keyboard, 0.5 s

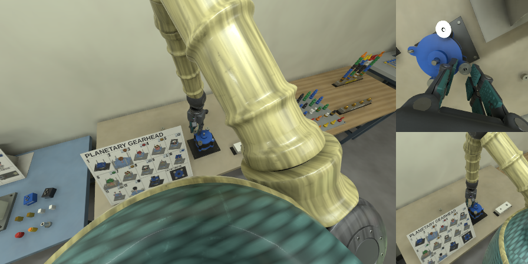R -8 666 513, 0 100 -1, -92 0 40, 29. Base. Head -21 53. Camera 793, 0 80 60, 100 0 0

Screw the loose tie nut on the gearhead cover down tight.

> a16 f1 s15 x1 B 0 0 -0.1
